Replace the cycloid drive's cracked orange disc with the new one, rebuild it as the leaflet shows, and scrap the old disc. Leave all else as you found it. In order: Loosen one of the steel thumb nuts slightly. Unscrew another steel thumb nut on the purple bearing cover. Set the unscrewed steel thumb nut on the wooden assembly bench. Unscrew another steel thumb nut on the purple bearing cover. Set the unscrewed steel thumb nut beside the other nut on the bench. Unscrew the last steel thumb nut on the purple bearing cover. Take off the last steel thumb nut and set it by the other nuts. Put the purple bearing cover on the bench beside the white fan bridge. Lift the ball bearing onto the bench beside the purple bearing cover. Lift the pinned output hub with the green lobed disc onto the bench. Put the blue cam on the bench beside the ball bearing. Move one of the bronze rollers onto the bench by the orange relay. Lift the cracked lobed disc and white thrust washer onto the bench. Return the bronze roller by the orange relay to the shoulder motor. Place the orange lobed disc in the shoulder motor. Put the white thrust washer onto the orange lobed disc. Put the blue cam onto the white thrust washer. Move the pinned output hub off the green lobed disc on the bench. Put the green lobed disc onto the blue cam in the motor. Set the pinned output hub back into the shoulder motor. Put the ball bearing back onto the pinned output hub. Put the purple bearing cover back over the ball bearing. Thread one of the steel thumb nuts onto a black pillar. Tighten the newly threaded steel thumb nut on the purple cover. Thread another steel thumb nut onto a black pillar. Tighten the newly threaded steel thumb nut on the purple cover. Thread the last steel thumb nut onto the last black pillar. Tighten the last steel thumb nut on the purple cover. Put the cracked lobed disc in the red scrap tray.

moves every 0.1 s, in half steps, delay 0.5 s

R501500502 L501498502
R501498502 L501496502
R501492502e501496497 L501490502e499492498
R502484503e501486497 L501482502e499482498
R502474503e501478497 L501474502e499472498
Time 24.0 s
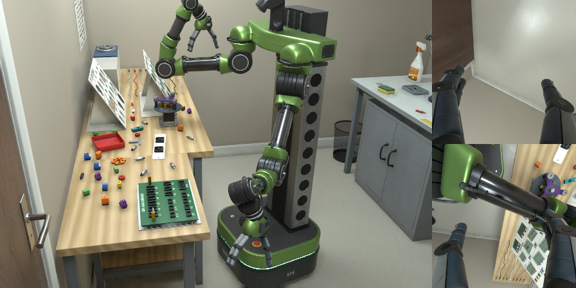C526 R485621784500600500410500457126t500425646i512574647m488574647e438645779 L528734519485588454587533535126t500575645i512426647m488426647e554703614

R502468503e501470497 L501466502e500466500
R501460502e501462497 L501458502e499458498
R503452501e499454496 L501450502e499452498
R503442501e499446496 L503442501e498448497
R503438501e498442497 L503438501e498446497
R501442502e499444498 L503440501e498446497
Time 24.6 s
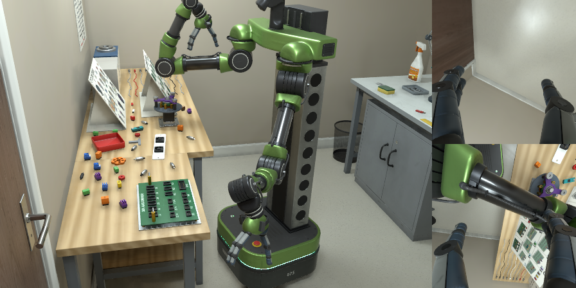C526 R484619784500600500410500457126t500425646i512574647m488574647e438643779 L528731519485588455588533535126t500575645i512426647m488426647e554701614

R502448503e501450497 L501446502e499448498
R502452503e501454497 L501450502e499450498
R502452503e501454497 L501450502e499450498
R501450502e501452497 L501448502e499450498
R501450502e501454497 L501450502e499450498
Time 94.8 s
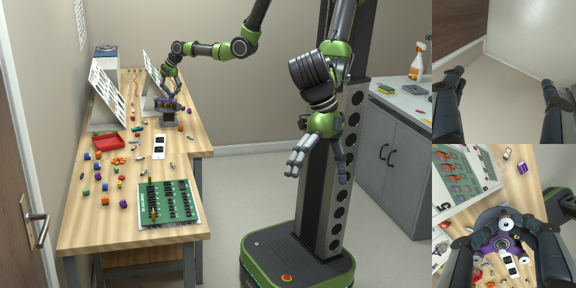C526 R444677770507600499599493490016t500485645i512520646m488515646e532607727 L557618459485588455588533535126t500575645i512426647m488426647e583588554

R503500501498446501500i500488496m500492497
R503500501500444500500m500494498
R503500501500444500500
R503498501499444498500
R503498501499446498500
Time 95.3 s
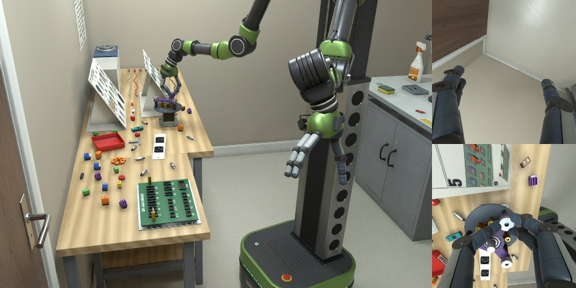C526 R444676770507600503595493530008t500488643i512517646m488511645e530605730 L557618459485588455588533535126t500575645i512426647m488426647e583588554

R501498502499446498500
R501498502500446500500
R502498503498446501500
R502498503498446501500
R502498503500444500500
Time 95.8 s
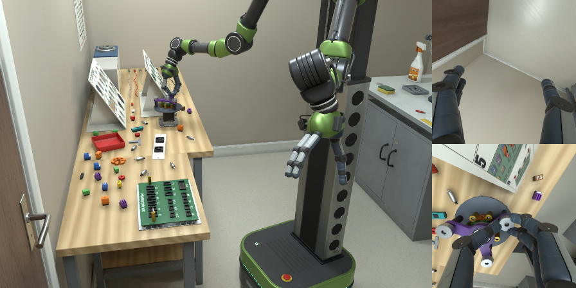C526 R444677770505600505574493567007t500489643i512516646m488510644e527603733 L557618459485588455588533535126t500575645i512426647m488426647e583588554

R502500503500444500500
R501500502500446500500
R499500503500446500500
R499498503500446500500
R499500503500444500500
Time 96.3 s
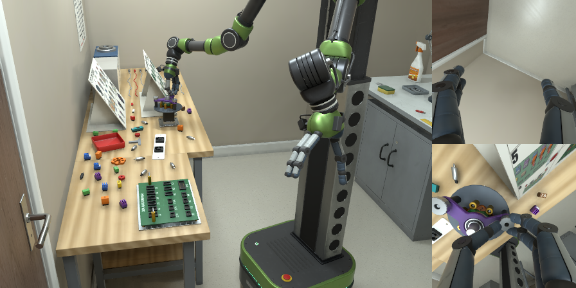C526 R445677770502600506540493592007t500489643i512516646m488510644e522600737 L557618459485588455588533535126t500575645i512426647m488426647e583588554

R499500503502444499500
R499500503502444499500
R498500501502446499500
R498498501500446500500
R499498503500444500500t500511496i500490497m500493498
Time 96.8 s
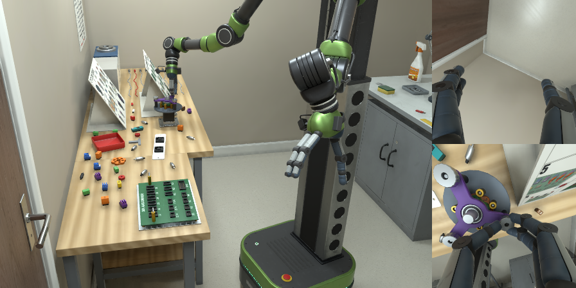C526 R445677770500600507502493600007t500489643i512516646m488510644e516596740 L557618459485588455588533535126t500575645i512426647m488426647e583588554

R501498502500444500500
R501498502502444499500
R500498500502446499500
R498498501502446499500
R498498501500444500500
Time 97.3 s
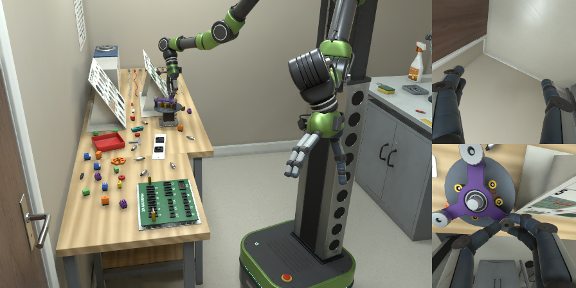C526 R446677770497600506457493590008t500489643i512515646m488511645e511593741 L557618459485588455588533535126t500575645i512426647m488426647e583588554

R498498501500444500500
R500498500500444500500
R500498500503444501500
R500498500503444501500
R499498498501444502500
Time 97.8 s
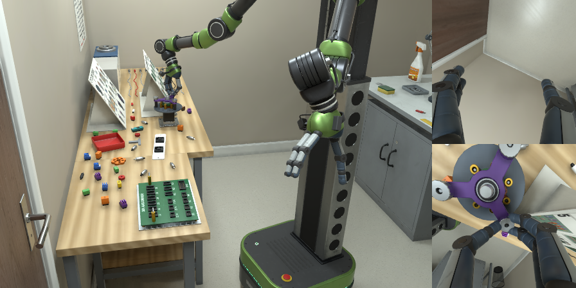C526 R446677771495600504424493564007t500489643i512515646m488511645e507590741 L557618459485588454588533535126t500575645i512426647m488426647e583588554

R499498498500444500500
R499498498500444500500
R499500498502444499500
R498500497503444501500
R498500497501444502500
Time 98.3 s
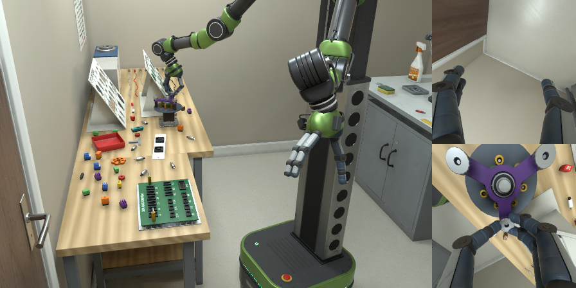C526 R446676771493600502404493526008t500489643i512515646m488511646e506590739 L556618459485588454588533535126t500575645i512426647m488426647e583588554

R499500498501444502500
R499500498501444502500
R499500498501444502500
R499500498501444502500
R498500497501444502500
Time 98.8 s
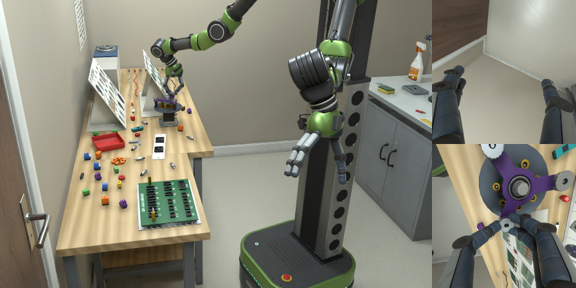C526 R446676771494600499402494484008t500488644i512515646m488511645e506591736 L557618459485588454588533535126t500575645i512426647m488426647e583588554

R498500497501444502500
R498500497501444502500
R499498498500444500500
R499500498501444502500
R499500496501444502500
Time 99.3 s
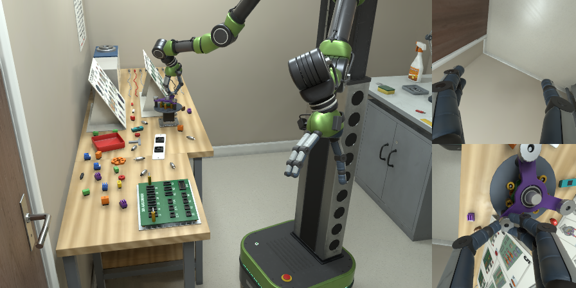C526 R445676772494600496417493444008t500488644i512515646m488511645e510595733 L557618459485588454588533535126t500575645i512426647m488426647e583588554

R499500496501444502500
R499500496501446502500
R499500496501444502500
R499500496501444502500
R499500496501444502500
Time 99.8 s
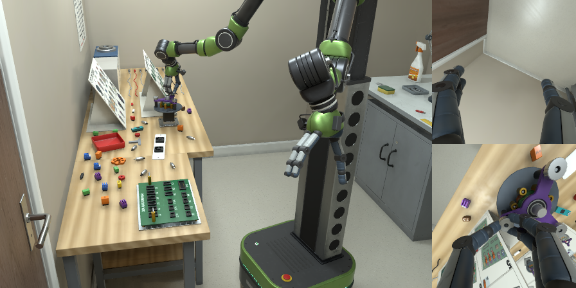C526 R445676772497600493448493415008t500488644i512515646m488510645e515599730 L556618459485588454588533535126t500575645i512426647m488426647e583588554

R501500497499444503500
R501498497498444501500
R502498496500446500500t500513494i500492497
R502498496501446502500
R502498496499446503500
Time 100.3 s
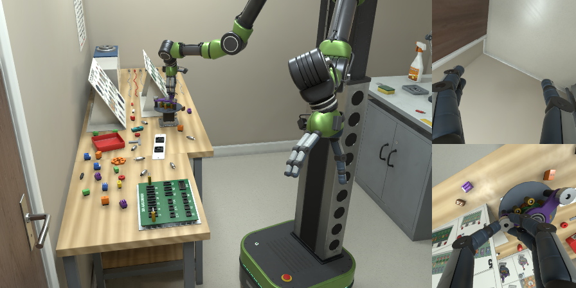C526 R444676772500600493488493401008t500488644i512515646m488510645e521602727 L557618459485588454588533535126t500575645i512426647m488426647e583588554

R502498496499444503500
R502498496499444503500
R502496496501448502500
R502496496500452500500
R502496496500462500500
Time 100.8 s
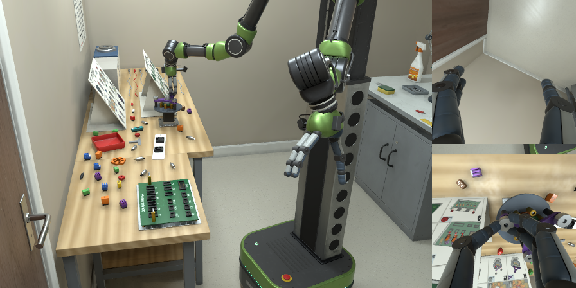C526 R444676772503600494530493405008t500488644i512515646m488510645e526605726 L556618459485588454588533535126t500575645i512426647m488426647e583588554

R503498498499472503500
R503498498499484503500
hold
hold
hold
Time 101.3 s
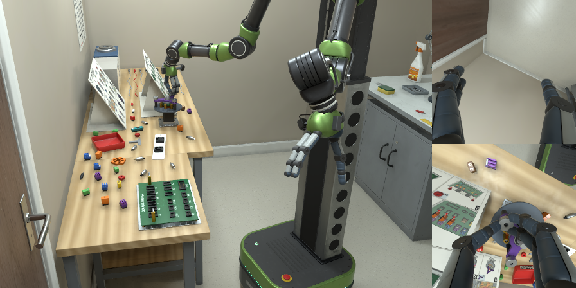C526 R444676771505600495565493424008t500488644i512515646m488510645e530606725 L556618459485588454588533535126t500575645i512426647m488426647e583588554

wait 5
Rt500510495i500493497m500495497
Rt500504498i500497499m500498499
Rt500499500i500501500m500501500
Rt500498500i500502500m500502500
Rt500497500i500503500m500503500
R503498501t500497500i500504500m500504500
Rt500490501i500508500m500513501
Rt500489501m500515501
Rt500493501m500510501
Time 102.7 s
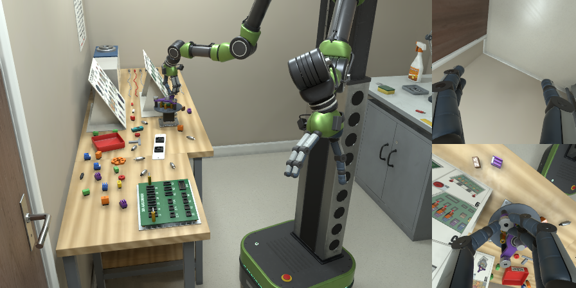C526 R444676771505600495572493431010t500487644i512516646m488511645e531607725 L556618459485588454588533535126t500575645i512426647m488426647e583588554

Rm500503500
hold
Rm500499500
hold
hold
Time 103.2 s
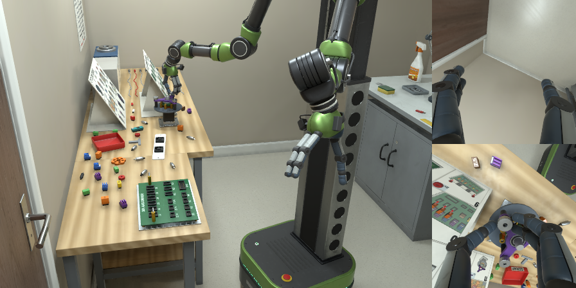C526 R444676771505600495572493431029t500477645i512523646m488522646e532607725 L557618459485588455588533535126t500575645i512426647m488426647e583588554

R501498502500508500500
R501500502500518500500
R501500502500532500500
R503500501500544500500
R504498502500562500500
R504498502500576500500
R504498502500586500500
R504498502500590500500
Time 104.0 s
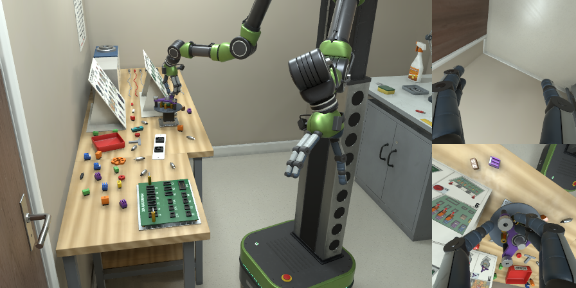C526 R444676771505600495567493426034t500474645i512525646m488525646e531607725 L557618459485588455588533535126t500575645i512426647m488426647e583588554

R504500502500594500500
R504498502500594500500
R504500502499594498500
R504500502499594498500
R503500501499594498500
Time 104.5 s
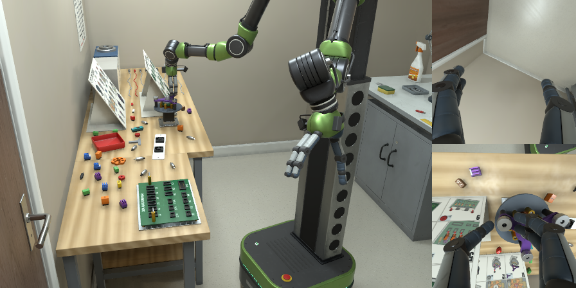C526 R444676771501600493520493402034t500474645i512525646m488525646e527605726 L557618459485588455588533535126t500575645i512426647m488426647e583588554

R504498499502594499500
R504498499502594499500
R504498499500594500500
R504498499499594498500
R504498499497594499500
